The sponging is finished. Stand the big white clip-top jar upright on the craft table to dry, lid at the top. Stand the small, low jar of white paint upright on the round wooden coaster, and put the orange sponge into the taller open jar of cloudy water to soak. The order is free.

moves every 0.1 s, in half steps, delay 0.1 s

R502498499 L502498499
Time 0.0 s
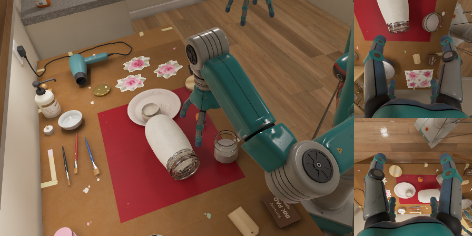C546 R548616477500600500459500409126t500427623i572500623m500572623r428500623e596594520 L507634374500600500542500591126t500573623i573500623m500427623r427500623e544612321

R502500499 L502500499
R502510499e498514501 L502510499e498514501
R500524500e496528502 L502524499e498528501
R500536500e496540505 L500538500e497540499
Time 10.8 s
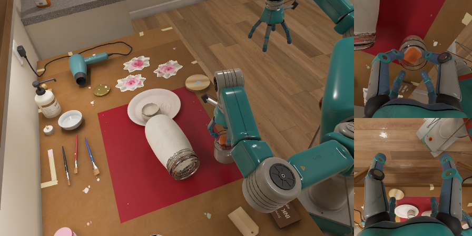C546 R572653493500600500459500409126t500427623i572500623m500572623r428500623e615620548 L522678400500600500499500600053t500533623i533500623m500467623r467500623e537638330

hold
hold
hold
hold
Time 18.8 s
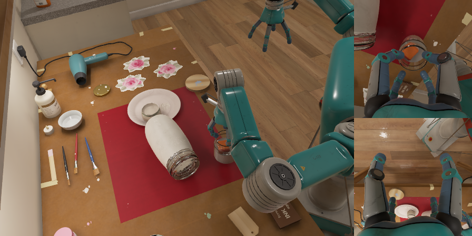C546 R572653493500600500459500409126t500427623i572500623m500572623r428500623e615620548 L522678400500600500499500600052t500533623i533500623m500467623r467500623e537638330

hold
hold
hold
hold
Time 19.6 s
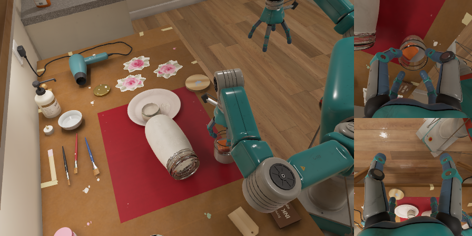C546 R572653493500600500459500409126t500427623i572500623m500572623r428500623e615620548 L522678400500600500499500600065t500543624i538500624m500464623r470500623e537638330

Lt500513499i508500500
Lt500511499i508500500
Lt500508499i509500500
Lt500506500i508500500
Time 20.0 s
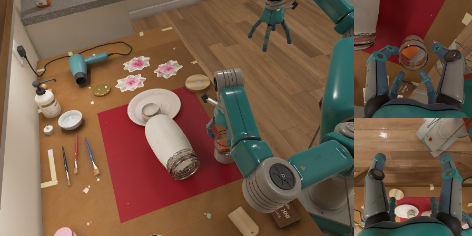C546 R572653493500600500459500409126t500427623i572500623m500572623r428500623e615620548 L522678400500600500499500600080t500557623i547500624m500463623r470500623e537638330

Li507500500
Li505500500
Li504500500
Li504500500
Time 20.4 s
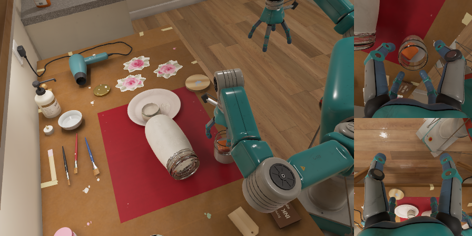C546 R572653493500600500459500409126t500427623i572500623m500572623r428500623e615620548 L522678400500600500499500600085t500562623i554500625m500463623r470500623e537638330

hold
L500494500i503500500
L496484505i503500500
L489472513500498500500i503500500
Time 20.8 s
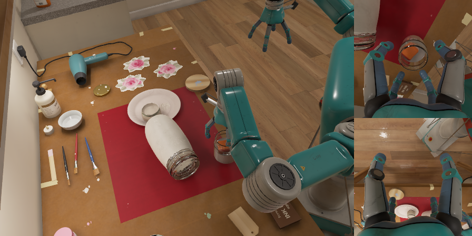C546 R572653493500600500459500409126t500427623i572500623m500572623r428500623e615620548 L522677400500600500499500600085t500562623i558500625m500463623r470500623e537638330

L469468528501494502500i503500500
L450468543503490505500i503500500
L436476555504484507500i503500500e477490558
L428484561505478509500i503500500
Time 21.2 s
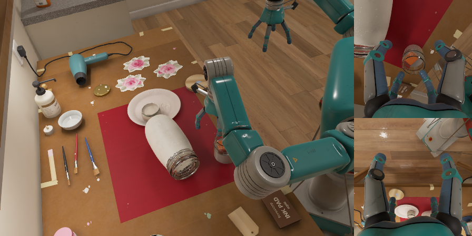C546 R572653493500600500459500409126t500427623i572500623m500572623r428500623e615620548 L513671407498600502494498600085t500562623i561500625m500463623r470500623e533637337

L426490565506478511500i503500500
L426496565507478510500i503500500
L427496564507476510500i503500500
L428496565506476511500i503500500
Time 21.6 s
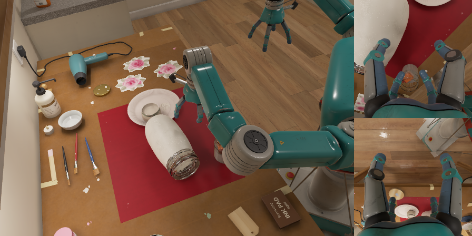C546 R572653493500600500459500409126t500427623i572500623m500572623r428500623e615620547 L496670421492600505477493597085t500562623i565500625m500463623r470500623e528636352

L428498565506478511500i503500499
L427500566506478511500i504500499
L426504565506478511500
L425510563507478512500
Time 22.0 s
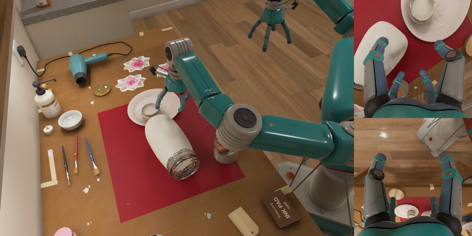C546 R572653493500600500459500409126t500427623i572500623m500572623r428500623e615620547 L480670436484599506461488591085t500562623i569500624m500463623r470500623e525637370

L431524557506478511500i502500500
L439542551507478510500i502500500
L455558540507480510500
L470566525505484509500
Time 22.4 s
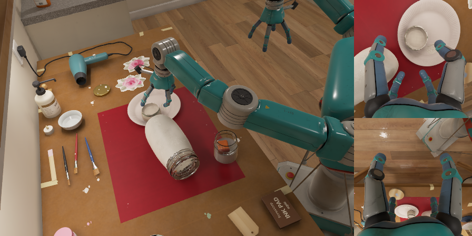C546 R572653493500600500459500409126t500427623i572500623m500572623r428500623e615620547 L465678448476597507447481583085t500562623i572500624m500463623r470500623e528640392

L484556513503490505500
L496536505
L502516499501498502500
L502502499
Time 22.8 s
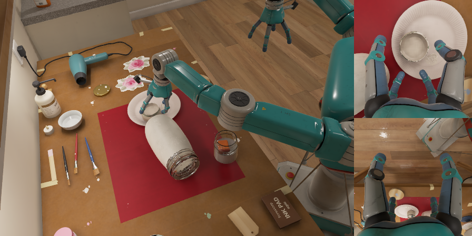C546 R572653493500600500459500409126t500427623i572500623m500572623r428500623e615620547 L462689450473596507443478579085t500562623i572500624m500463623r470500623e528647396

hold
hold
hold
hold
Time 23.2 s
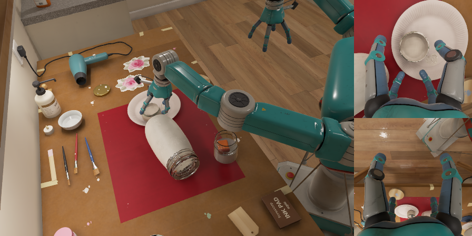C546 R572653493500600500459500409126t500427623i572500623m500572623r428500623e615620547 L462689450473596507442478579085t500562623i572500624m500463623r470500623e527647395

hold
hold
hold
L498510505t500499500
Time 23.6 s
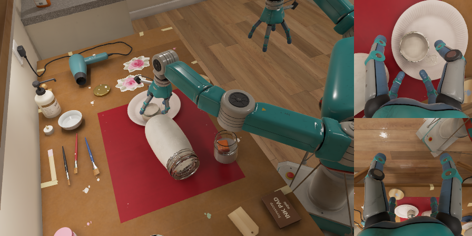C546 R572653493500600500459500409126t500427623i572500623m500572623r428500623e615620548 L462689450473596507442478579085t500562623i572500624m500463623r470500623e527647395

L497524511
L497534511
L498536508
R502496499 L500532504
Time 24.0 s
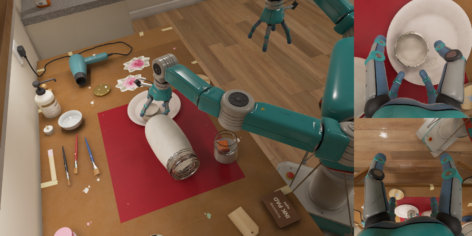C546 R572653493500600500459500409126t500427623i572500623m500572623r428500623e615620548 L461695452473596507442478579084t500561623i572500624m500463623r470500623e528650398

L500520500
L501508497
hold
hold
